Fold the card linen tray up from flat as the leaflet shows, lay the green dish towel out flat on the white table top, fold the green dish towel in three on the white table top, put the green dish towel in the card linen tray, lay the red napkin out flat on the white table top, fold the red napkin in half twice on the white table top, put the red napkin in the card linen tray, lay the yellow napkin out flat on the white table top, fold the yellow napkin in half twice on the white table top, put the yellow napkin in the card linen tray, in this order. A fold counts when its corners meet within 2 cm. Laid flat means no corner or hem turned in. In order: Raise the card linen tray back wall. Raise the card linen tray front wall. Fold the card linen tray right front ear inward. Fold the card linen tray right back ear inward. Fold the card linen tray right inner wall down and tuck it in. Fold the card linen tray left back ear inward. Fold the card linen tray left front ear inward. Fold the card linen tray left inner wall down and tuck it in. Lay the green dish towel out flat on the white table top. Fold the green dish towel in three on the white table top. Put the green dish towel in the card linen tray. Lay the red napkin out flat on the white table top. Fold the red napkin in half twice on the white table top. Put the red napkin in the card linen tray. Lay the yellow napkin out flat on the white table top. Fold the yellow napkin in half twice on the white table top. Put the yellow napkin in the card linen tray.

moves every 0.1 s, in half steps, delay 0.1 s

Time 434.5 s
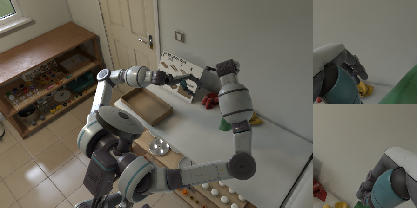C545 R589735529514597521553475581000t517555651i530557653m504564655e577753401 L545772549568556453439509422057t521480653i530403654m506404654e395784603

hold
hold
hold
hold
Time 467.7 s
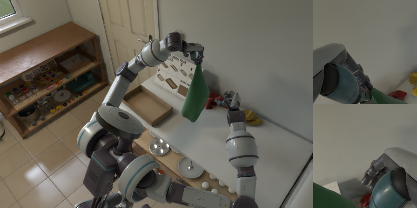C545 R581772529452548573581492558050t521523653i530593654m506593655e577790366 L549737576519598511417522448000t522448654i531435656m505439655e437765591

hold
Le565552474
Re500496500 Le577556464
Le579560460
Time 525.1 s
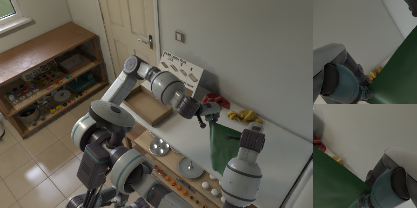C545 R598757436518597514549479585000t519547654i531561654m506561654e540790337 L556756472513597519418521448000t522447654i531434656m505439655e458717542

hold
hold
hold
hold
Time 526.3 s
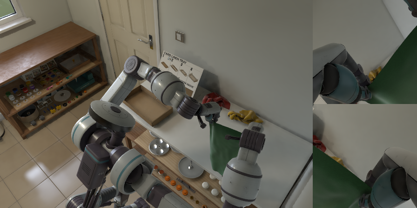C545 R598757436518597514549479585000t519547654i531561654m506561654e540790337 L556756471513597518418521448000t522447654i531434656m505439655e459717541

hold
hold
hold
hold
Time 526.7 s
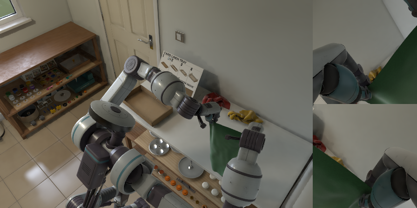C545 R598757436518597514549479585000t519547654i531561654m506561654e540790337 L556756471513597518418521448000t522447654i531434656m505439655e459717541

hold
hold
hold
hold
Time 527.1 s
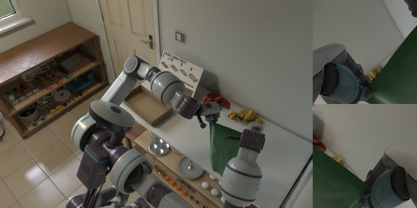C545 R598757436518597514549479585000t519547654i531561654m506561654e540790337 L556756471513597519418521448000t522447654i531434656m505439655e459717541

hold
hold
hold
hold
hold
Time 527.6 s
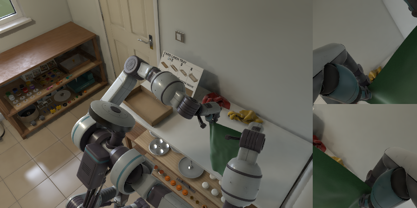C545 R598757436518597514549479585000t519547654i531561654m506561654e540790337 L556756471513597519418521448000t522447654i531434656m505439655e459717541

hold
hold
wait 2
R487506482 L487506484e490482485
R473512466 L475512465498498502500e480466473
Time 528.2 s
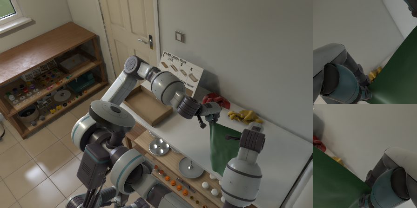C545 R598757436518597514549479585000t519547654i531561654m506561654e540790337 L556756471513597518418521448000t522447654i531434656m505439655e459717541

R465516457 L467514456e485470470
R468518460 L468516460
R480524475498500502500 L480522473
R490530489 L492528487498498500500
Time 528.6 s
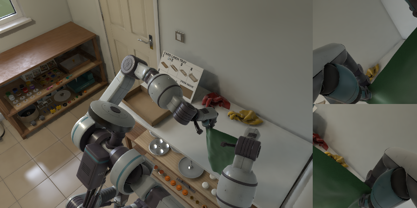C545 R592760428518597514549479585000t519547654i531561654m506561654e534794331 L550759464513598518418520447000t522447654i531434656m505439655e456712536

R496538499 L497538496
R498544498 L498546498
R497550496500502502500 L497552496
R497558496 L497558494e514514502
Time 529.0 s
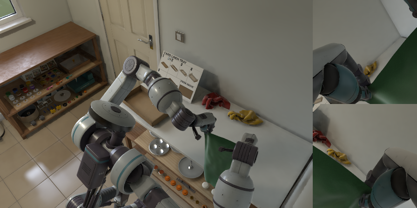C545 R591767427517598513549480585000t519547654i531561654m506561654e529797327 L549767462512598517418520446000t522447654i531434656m505439655e458714536

R500564498e466522475 L497564496500498502500e521524507
R500568500e466522477 L498564500e526534512
R500562500500500500500e469520480 L500560502
R500556502 L501554504498500500500
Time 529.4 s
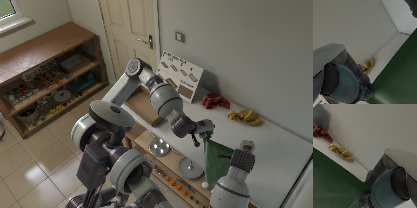C545 R590780426517598513550480584000t519547654i531561654m506561654e522801322 L548779461512598517418520445000t522447654i531434656m505439655e463719538

R508544513 L508546511
R518538524 L520542523
R535534543498500502500 L537536541500498500500
R545532556 L545536558e512540537
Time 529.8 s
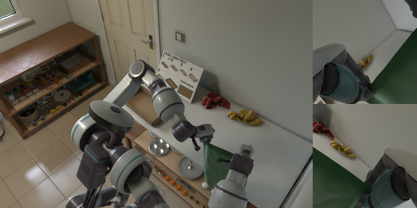C545 R592790429517598513550481584000t519547654i531561654m506561654e519802320 L550789463512598517418519445000t522447654i531434656m505439655e466725540

R552534563500502500500 L552534565498498500500e513546543
R552534563500502500500 L552538565e517562548
R549536557 L549536559e521572545
R546540552 L545540554
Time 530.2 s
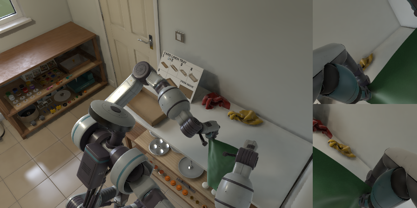C545 R602797441515598512551482584000t519547654i531561654m506561654e528798326 L560796476511598516419518444000t522447654i531434656m505439655e469734548

R546544552 L544540552500498500500
R545544554 L544542552e510552529
R543542554 L545544554e515570534
R543544554500502500500 L543546556
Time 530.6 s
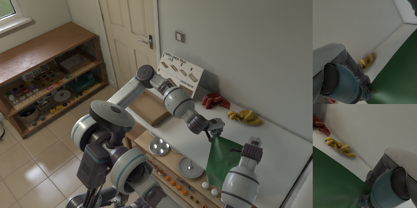C545 R612805452515598511551483584000t519547654i531561654m506561654e536795332 L569805487510598516419517443000t522447654i531434656m505439655e472746555

R545546554 L545546554498498498500
R540546549 L540546549
R527530528 L525530529
L508512511
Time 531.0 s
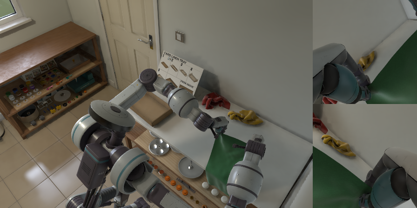C545 R620815463514598511552483584000t519547654i531561654m506561654e543793340 L578814498510598515420517442000t522447654i531434656m505439655e474757560

hold
R496496499
hold
hold
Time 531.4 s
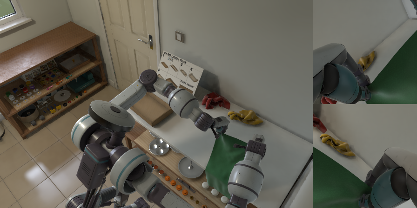C545 R622816463515598511552483584000t519547654i531561654m506561654e544793341 L579816499510598515420517443000t522447654i531434656m505439655e474758561

R502502502 L502500502
R501500504 L502500502
hold
L500500502
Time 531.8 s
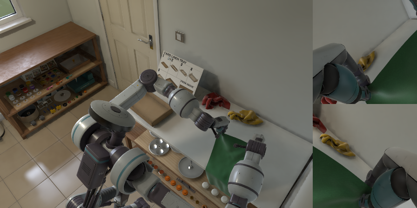C545 R622816464515598511552483584000t519547654i531561654m506561654e544793341 L580816499510598515420517443000t522447654i531434656m505439655e474758561

hold
hold
hold
hold
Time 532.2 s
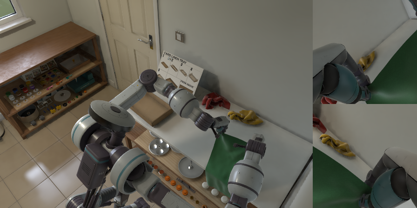C545 R622816464515598511552483584000t519547654i531561654m506561654e544793341 L580816500510598515420517443000t522447654i531434656m505439655e474759561

hold
R515522520 L515522518e507538509
R532546540 L532542536e511564517
R543562554 L542560550e509562517
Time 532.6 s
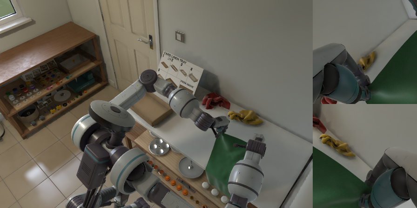C545 R623817465515598511552482584000t519547654i531561654m506561654e545793342 L580817500511598516420518443000t522447654i531434656m505439655e474761562

R544558552498502500500e520500525 L542558552e506562515
R539554547e531496544 L538554549500498500500e507574517
R537548545 L536550547
R535548545 L537550547
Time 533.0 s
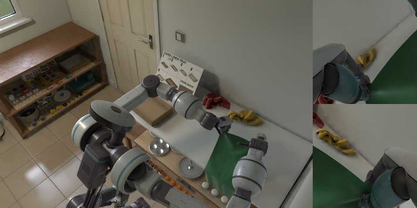C545 R631830476514598510552484584000t519547654i531561654m506561654e552793351 L589828511509598515420516442000t522447654i531434656m505439655e476775565

R535550543 L537552547
R537550543 L537550545498500498500
R535548543500502500500 L535548543e503560506
R533546542e525502547 L533546542500498498500e504560501
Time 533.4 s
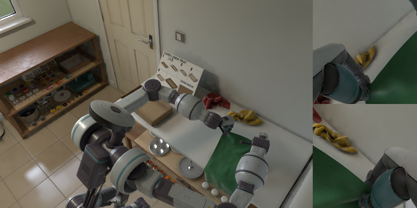C545 R639840485514598510552484584000t519547654i531561654m506561654e558794361 L597839520509599515420516442000t522447654i531434656m505439655e477784566

R531544542 L530546540500498500500
R532540540 L532542540
R532540538 L532540538
R532538538500500500500 L532540538
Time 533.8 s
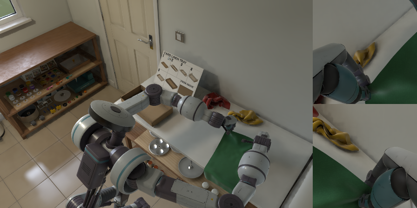C545 R645849493514599510553484583000t519547654i531561654m506561654e563795371 L603848529508599514421515441000t522447654i531434656m505439655e478794565

R530534538 L530536538
R530532538 L528536536500498498500e507518491
R530532536e515504546 L527534534e506514489
R529530534500502500500 L527530534
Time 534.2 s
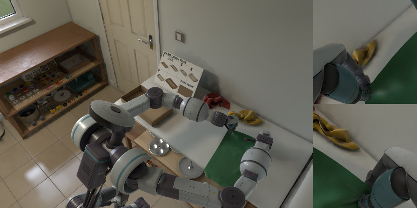C545 R652856501513599510553485583000t519547654i531561654m506561654e567798381 L610856536508599514421515441000t522447654i531434656m505439655e479799563

R529526532 L527526534
R527526532 L527524534498498500500
R527520534 L527520534
R527514534 L527516534
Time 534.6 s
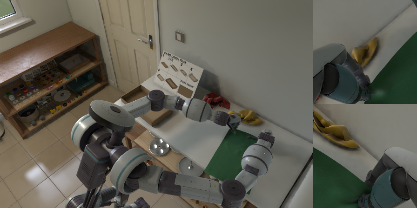C545 R658862508512599509554485583000t519547654i531561654m506561654e570799391 L615861543508599514422515440000t522447654i531434656m505439655e481802560

R527512534500502500500 L527514534500498498500
R527512534498502500500 L527512534e513506478
R527510534 L525510533e513502480
R519506521 L516504524
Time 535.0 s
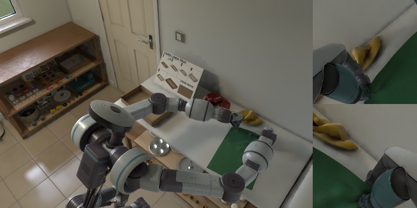C545 R664865515512599509555486583000t519547654i531561654m506561654e572802401 L621865550507599513422514439000t522447654i531434656m505439655e484805555

L507502507500500500500
hold
hold
hold
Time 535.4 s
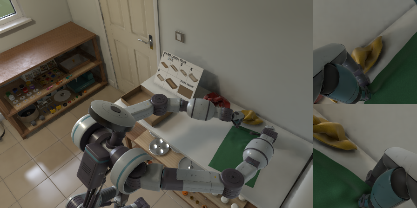C545 R666866518512599509555486583000t519547654i531561654m506561654e573803406 L624865553507599513422514439000t522447654i531434656m505439655e485805553

hold
hold
hold
R500498498
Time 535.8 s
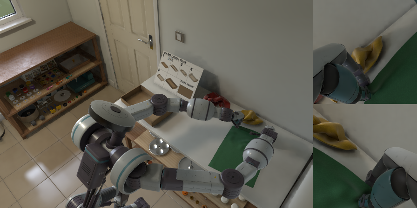C545 R666866518512599509555486583000t519547654i531561654m506561654e573803406 L623865553508599513422514439000t522447654i531434656m505439655e485805553

hold
hold
hold
hold
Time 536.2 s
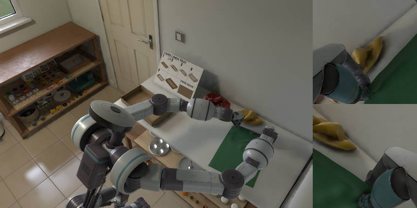C545 R666866517512599509555486583000t519547654i531561654m506561654e573803405 L623865553508599513422514439000t522447654i531434656m505439655e485805553

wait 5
R500500502 L500500502
R503500506t504518494i498491496m500496498 L502500502t501484494i498513495m501505497
R505500507t503509497i499499499m500502499 L502500502t500493497i498507497m501500498
R507500509t503505499i499506501m500503500e502494514 L502502502t500499499i498504499m500498500
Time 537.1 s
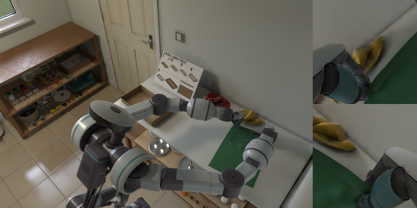C545 R666866518512599509555486583000t519547654i531561654m506561654e573803406 L624865553508599513422514439000t522447654i531434656m505439655e485805553

R509500509t503500500i500508501m501507501 L503502504t500504500i499500499m500494500
R510498511t504504500i500510502m500503501 L503500504t500501499i499503498m500497500
R508500511t505501499i500513500m500505500 L505498503t501504499i500498498m500495499
R507500509t504504499i500511500m500499500 L505498503t501501499i500501498m500498499
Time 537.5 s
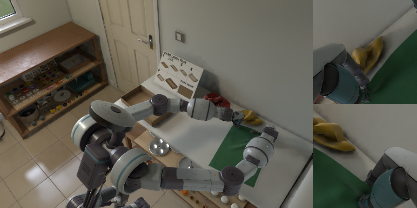C545 R668866520512599509555486583000t519547654i530564655m506567655e573802409 L624865554507599513422514439000t521450654i530433655m506434655e485805553

R505502507t502499499i500510499m500502500 Lt501504500i500497499m500495500
R507500505t500494500i500503499m500505500 L502500502t501507499i500493499m500494500
Rt499490500i500502499m500509499 Lt501511499i500489499m500492500
R503496504t499488501i500504500m500511500 L500498502t500503500i500497501m500498500
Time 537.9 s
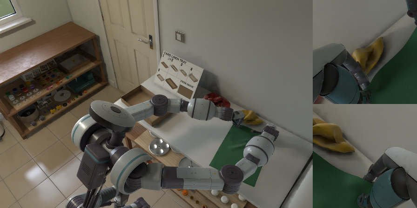C545 R669866522512599509555486583005t523547653i530576655m506570655e573803412 L625865555507599513422514439004t522454653i530431653m506429654e486805552

R503482504t499488500i500508500m500511500 L500482502t499502501i500497502m500497501
R503464506t500488500i500510500m500511500 L502464502t499504501i500496501m500495500
R503448506t500488500i500511500m500511500 L502450500t500508500i500492500m500491500
R500440502t500501500i500499500m500499500 L500444498t500501500i500499500m500499500
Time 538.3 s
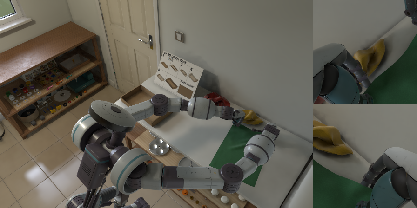C545 R670862522512599509555486583030t521533653i530583655m506583654e574802413 L625862555508599513422514439016t521460653i530424655m506424654e486804552

R493434495t500501500i500499500m500499500e500466488 L495438497t500501500i500498500m500499500e497462509
R488432486t500499500i500501500m500501500 L493436493t500502500i500498500m500498500e496460511
R481434479t500493500i500507500m500507500 L488438488t500507500i500493500m500493500e494462511
R477442471t500492500i500508500m500507500 L485444484t500502500i500499500m500498500
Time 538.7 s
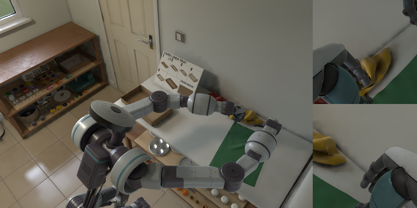C545 R669849522513599509555486583035t521530653i530586655m506586654e574796410 L625850554508599513422514439024t521464653i530420654m506420654e485797553

R475454469t500495500i500505500 L485450482t500503500i500498500m500497500
R477466469m500502500 L485464484t500505500i500496500m500496500
R487480480 L492478489t500509500i500491500m500491500
Lt500508500i500492500m500492500
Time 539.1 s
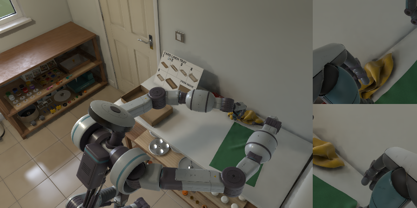C545 R664839516513599509555486582049t521523653i530593655m506593654e572791401 L621839551508599513422514439034t521469653i530415654m506415654e484791556

Li500495500
R500502502
hold
hold
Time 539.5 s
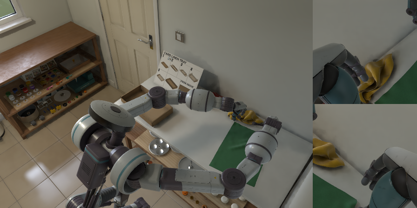C545 R663838515512599509555486583050t521523653i530593655m506593654e572791400 L621838550508599513422514439049t521477653i530407654m505407654e484791556

hold
hold
hold
hold
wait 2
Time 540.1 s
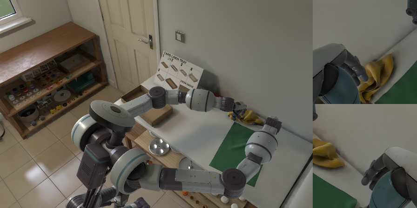C545 R663838515512599509555486583050t521523653i530593655m506593654e572791400 L621838550508599513422514439049t521477653i530407654m505407654e484791556

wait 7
R511510508498500502500t500501500i500499500m500499500 L503510508496496501500m500501500
R521522515497500505500t500502500i500498500m500498500 L508520513494492501500t500499500i500501500
R526532524497500507500t500504500m500499500 L515530516494490503500t500496500
R530536526495500507500t500502500m500499500 L517536516494490503500t501492500i500504500m500501500
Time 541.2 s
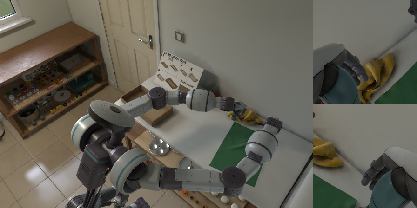C545 R665840516511599508555488583048t521524653i530592655m506592654e573792404 L622840551507599511424512436049t521477653i530407654m505407654e484792555

R532538525495500507500t500503500i500498500m500499500 L515540516492488503500t500498500i500502500m500502500
R532542523493500507500t500506499i500495499m500497500 L513542518490486503500t500497500i500503500
R528550522493500507500t500501500i500498500 L513546516491486505500t500502500i500501500m500501500
R521552521493500507500t500504500i500497500 L512552512493486505500t500501500i500499500
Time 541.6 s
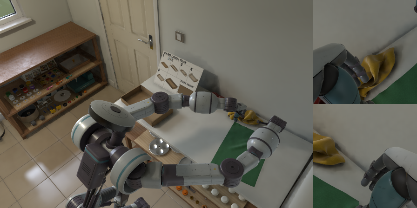C545 R671848521505600504555494583042t521528653i530589655m506590654e574795418 L625848555503600505429506429042t522472653i530410654m506409654e488796547

R516556512495500505500t500499500i500500501 L509554509494488503500t500497500i500502500m500501500
R511552508496500503500t500499500m500499500e496516541 L507554507496490501500t500499500i500501500
R507548503 L503550508498494500500t500498500
R501542504 L503544504t500502500m500502500
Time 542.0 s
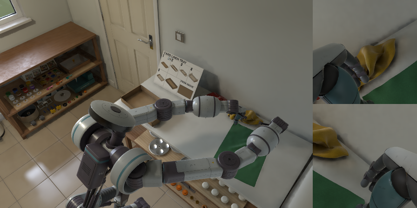C545 R675859524500600500555500583039t521529653i530588655m506589654e573800431 L626859557500600500436500423039t522471653i530412654m506410654e493802537

R500542502 L503540504
R500536502i500500499 L502536500
R500522500 L502522500
R500506498500502500500
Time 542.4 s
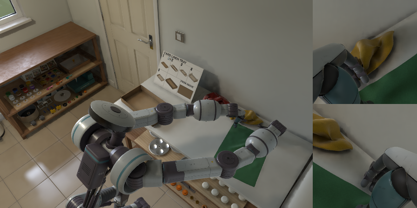C545 R675868524500600500555500584039t521528653i530588655m506588654e573804434 L627867557500600500436500423040t521472653i530412654m506412654e494806533

hold
R500500500
hold
hold
hold
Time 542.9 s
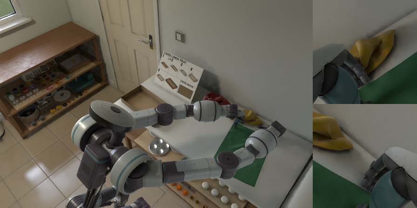C545 R675868524500600500556500583039t521528653i530588654m506588654e573804433 L627868557500600500436500423040t521472653i530412654m506412654e494807532

hold
L498500498
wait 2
R500500498
R500500498
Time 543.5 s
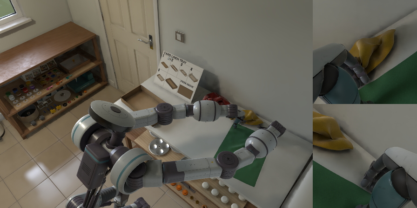C545 R675868524500600500556500583039t521528653i530588654m506588654e573804433 L627868557500600500436500423040t521472653i530412654m506412654e493807534

hold
R500502500
R500506502 L500504500
R500508500
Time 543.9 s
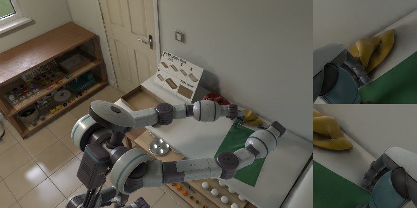C545 R675868524500600500556500583040t521528653i530588654m506588654e573804433 L627868557500600500436500423040t521472653i530412654m506412654e494807533

hold
Rt500503500i500498500m500497500 L500504500t500497500i500503500m500503500e500494502
R500508498t501502500i500499500m500499500 L500504498t500495500m500501500
R498508498t501507499i500497500m500498500 L499504496t501489498i500507499m500503499
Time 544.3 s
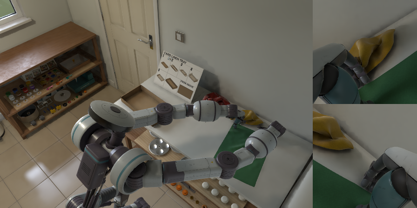C545 R675868524500600500556500583038t521528653i530587654m506587654e573804433 L626868557500600500436500423037t522471653i530413654m506413654e494806533

R499508496t501513498i500493499m500497499 L499504496t501483497i500510498m500505499
R499508496 L499504496t501485497i500509498m500506499
R499508494t501513497i500491498m500495499 Li500507498m500505499
R497506494t501510497i500493498m500495499 L498502498t500494498i500505499m500504499
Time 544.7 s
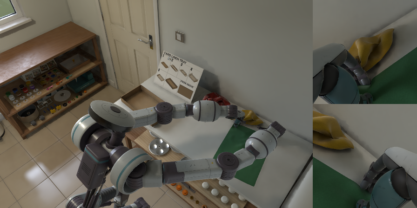C545 R674869523500600500556500583023t522540651i530581653m506584653e573804432 L626869556500600500436500423014t523455650i530423653m506419653e493806535

R497506496t501508498i500494499m500495499 L497500496t500496499i500504500m500504500
R495504497t500505499i500496499m500496499 L497500496t500496499i500504500
Ri500497500m500497500 L497500496m500503500
R497504496t500503500i500497500m500497500 L497500496t500497500i500503500m500503500
